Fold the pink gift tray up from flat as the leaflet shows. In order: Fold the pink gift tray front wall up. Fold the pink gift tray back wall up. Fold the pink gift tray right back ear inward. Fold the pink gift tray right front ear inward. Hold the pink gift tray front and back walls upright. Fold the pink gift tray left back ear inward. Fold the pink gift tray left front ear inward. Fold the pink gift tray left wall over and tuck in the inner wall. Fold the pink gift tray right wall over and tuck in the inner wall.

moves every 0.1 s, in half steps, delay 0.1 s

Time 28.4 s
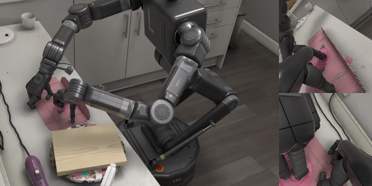C539 R426753532503600506441507419032t516517607i515584608m506544574r490540566l478539559e453700626 L454750521493600502548505412096t515514620i524399626m508397625r490460567l479461560e540721495

Ri502487497 Li500494497
R506498503i502486497 Li500494497m494500502
R506494503i502485497 Li500493497
R506492503i503484496 Li500498499
R509492503i503484496 Li501500500m494501501
R510490504i503484495
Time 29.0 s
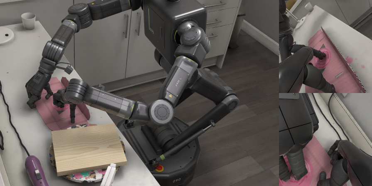C539 R426752532503600506441507420031t516517607i515581608m506544574r490540566l478539559e453700626 L454750521493600502548505412096t515514621i523398625m507396625r490460567l479461560e540721495

R511486503i503484495 L500524497
R513484504i503484495 L500524497i500498499m495503502
R517482505i503484495
R520484508 Li499498499
R518488507i503485495 L503524497m496504502
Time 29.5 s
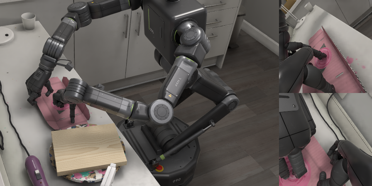C539 R427748532503600505441506420029t516517607i516578607m506544574r490540566l478539559e452698628 L454750521493600502548505412096t514514620i524399626m505395625r490460567l479461560e540720495

R501498499 L504524499
R481508488 L504524499i499497498m497505502
R474518483i500497501 Li500496498
R481524488i499505503 L504524499t499498501
R491526497i498511504 Li501496498m499506503
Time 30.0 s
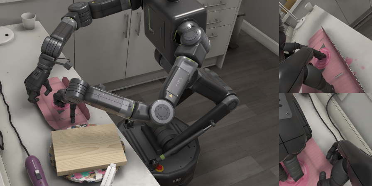C539 R424748530504600506442507419023t516517607i518565604m506544574r490540566l478539559e454698624 L454750521492600501548505412096t513514620i523398626m504395625r490460567l479461560e541721495

R503524503i498510503 Lt500498501i501496498
R513516510i499507502 Li501495497m500507502
R521506515 Lt501499501i501494497m500507502
R523494517 Li501493497m501507502
R517486514 Li501492496
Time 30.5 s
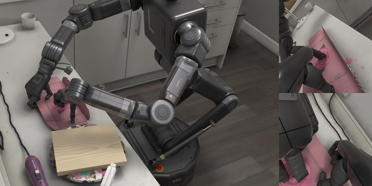C539 R427753532504600506442507419029t516517607i516577608m506544574r490540566l478539559e453701627 L454750521492600501548505412096t513515620i523397625m504395625r490460567l479461560e541721494

R517480511e490488516 Lt501498501i501495498m501508502
R519480512e490486516 Li500501500m501508502
R521482515i500498499 Lm501508502
R524484515i500496498m500499500 Lt501498501m501508502
R526490517
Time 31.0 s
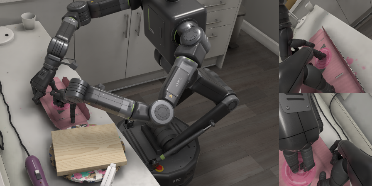C539 R431748535503600506442507419031t516517607i515581608m506544574r490540566l478539559e451699631 L454750521492600501548505413096t514515620i524399626m505396625r490460567l479461560e541721494

R527496518i501493498 Lm501509502
R527502518m500500501
R523506517i501493498 Li500497499
R519508512i501493499
R516510510
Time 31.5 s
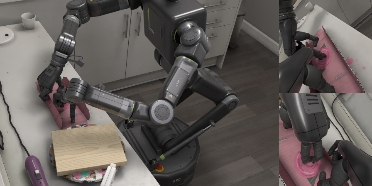C539 R437748539503600506441507419029t516517607i516579607m506543574r490540566l478539559e450700635 L454750521492600501548505413096t514515620i524398626m506396625r490460567l479461560e541721494

R510508507 Li500497498m502509502
hold
Lt501498501m502510502
Li500496498
Li500496498
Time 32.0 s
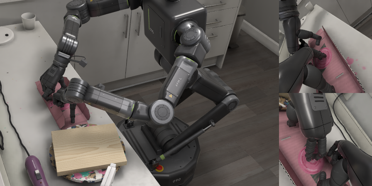C539 R439748539503600506442507419028t516517607i516576607m506543575r490540566l478539559e450700636 L454750521492600501549505413096t514515620i524398626m506396625r490460567l479461560e541721494

R500488503t499495506i499502507 Li500494497
R494460500t499491512i499509516 Li500493497m502511502
R486438500t499488515i499511518 Li500493496
R482432502t499490511i501504511 Li501493496
R471444513499494501500t502495505i502500504e490468513 Li500499500
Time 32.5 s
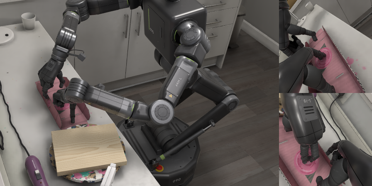C539 R436738539504600506442507419047t515504623i515589626m506543575r490540566l478539559e449695635 L454750521492600501549505413096t514516620i524395624m506396625r490460567l479461560e541721494

R448462528496484501500t501499501i501500501e488478533 Li500501501
R433480544496478501500t501499501i499504499 Li500502501
R432492556496476501500t499499500i499504498 Lm501512502
R439504563496474501500t499499500
R443512565496474501500i500502499
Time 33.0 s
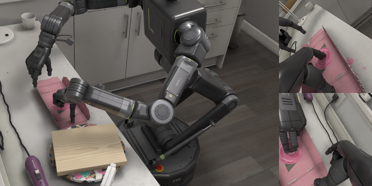C539 R421733550501600503458504410050t515502624i515591626m506543575r490540566l478539559e446694647 L454750521492600501549505413096t514516620i524396625m506396625r490460567l479461560e541721495

R450526563496474501500
R463544556496474501500 Lt501497501
R479554541496480501500
R496556518
R510542510500494500500e503516514
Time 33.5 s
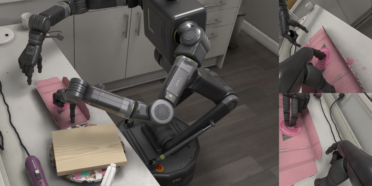C539 R413744562500600500475500403051t515502624i515592625m506543575r490540566l478539559e447701658 L454750521492600501549505413096t514516620i524396625m506397625r490460567l479461560e541721495

R523522517501490501500
R531504522500484500500
R540500519500480500500 Li500501500
R540500508500476500500
R541498495500470500500
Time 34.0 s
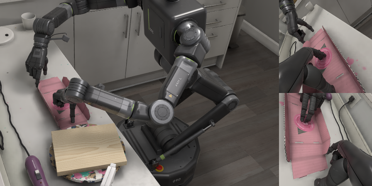C539 R421747566499600500489500401051t515502624i515592625m506543575r490540566l478539559e447703663 L454750521492600501549505413096t514516620i524397625m506396625r490460567l479461560e541721494

R538496481501466499500
R532496467501466499500
R523494456500470500500
R512496450500478500500
R503498450500486500500 Lm501512503
